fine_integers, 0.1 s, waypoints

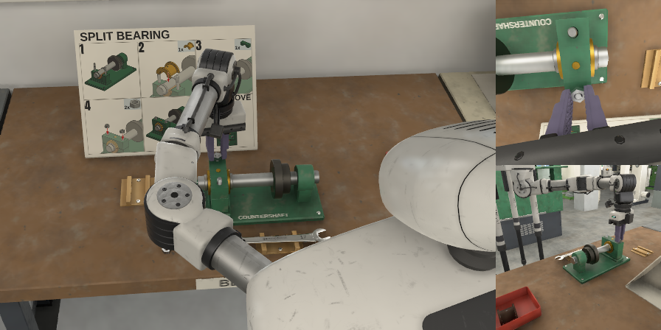R 865 -10 1001, 0 0 -100, 15 99 0, 17. Camera -80 343 1908, 67 -30 -68, -39 -92 3
86470,-974,100131,-2314,-31328,-49,1691

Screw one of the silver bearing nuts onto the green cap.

86574,-982,100205,-2119,-31321,-59,2606
